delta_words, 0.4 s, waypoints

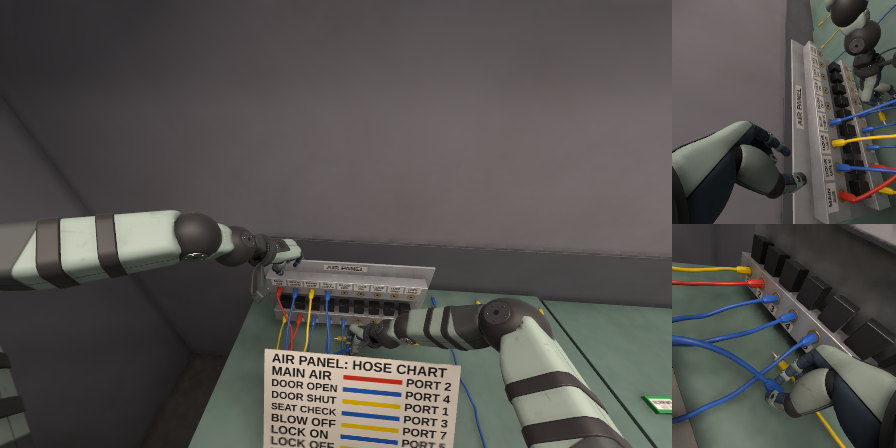R 44 742 358, -31 92 -24, -30 15 94, 3, tips 13 27 104, 14 49 105, 6 37 55, -9 35 49. L -119 416 396, -15 94 30, -78 7 -62, 16, tips 13 -19 105, 13 -59 105, 6 -37 62, -8 -34 56. Base. Camera 1598, 0 58 82, 100 0 0

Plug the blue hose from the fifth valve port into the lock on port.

R right 1 up 5 near 1 ccw 1 close 3t501513496i502488496m500501498r500501498 L open 1t500499499i500500500m500500499r500501500 B500500500
